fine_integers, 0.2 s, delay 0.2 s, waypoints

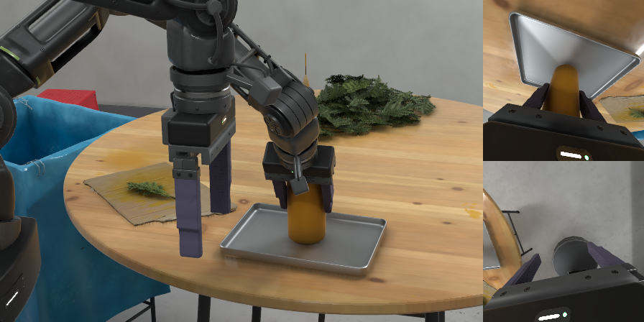R 460 47 993, 0 0 -100, 0 -100 0, 110. L 501 499 829, 0 57 -82, -100 1 0, 67. Camera 719 -776 1402, -24 90 -36, 97 25 -2
45970,4721,99281,31394,-16,-14,11000,50133,49883,82884,-18681,18811,5845,6650

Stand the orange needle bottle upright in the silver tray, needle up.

45983,4705,99292,31403,-17,-1,11000,50052,50252,82484,-19126,19347,5200,6057
